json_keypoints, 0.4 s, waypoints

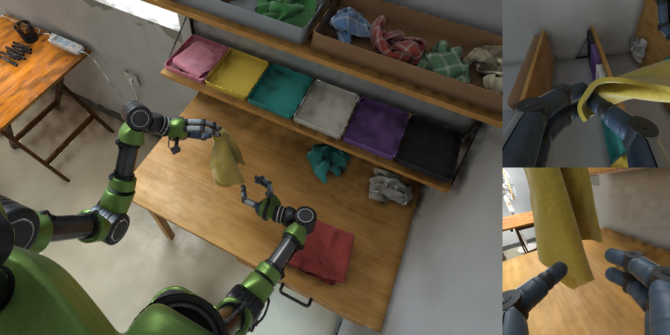R 597 -71 986, 51 84 -17, 86 -52 0, 40, tips 0 -29 145, 12 28 146, -12 28 147. L 605 61 1207, 44 -89 -9, 12 15 -98, 0, tips 0 7 146, 12 -6 147, -12 -5 148. Base. Camera 123 -305 2017, 45 22 -86, 46 -89 1
{"right": {"points": [536.1, -172.4, 1006.7, 571.3, -55.5, 986.3, 622.8, -86.5, 986.1], "thumb": [0.0, -29.1, 145.2], "index": [11.5, 28.2, 146.2], "middle": [-11.5, 27.9, 146.5]}, "left": {"points": [552.3, 167.9, 1217.1, 606.6, 62.4, 1196.8, 604.3, 59.3, 1216.5], "thumb": [0.0, 7.3, 146.2], "index": [11.5, -6.4, 147.1], "middle": [-11.5, -5.3, 147.8]}, "base": [0.0, 0.0, 0.000]}

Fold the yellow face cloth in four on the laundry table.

{"right": {"points": [548.0, -178.4, 1008.7, 579.7, -60.5, 988.3, 632.4, -90.2, 988.1], "thumb": [0.0, -29.8, 145.2], "index": [11.5, 28.3, 146.2], "middle": [-11.5, 28.7, 146.4]}, "left": {"points": [566.1, 173.7, 1217.2, 606.8, 62.2, 1196.8, 604.1, 59.5, 1216.5], "thumb": [0.0, -10.4, 137.1], "index": [11.5, 7.4, 140.8], "middle": [-11.5, 10.6, 140.1]}, "base": [0.0, -0.1, 0.000]}
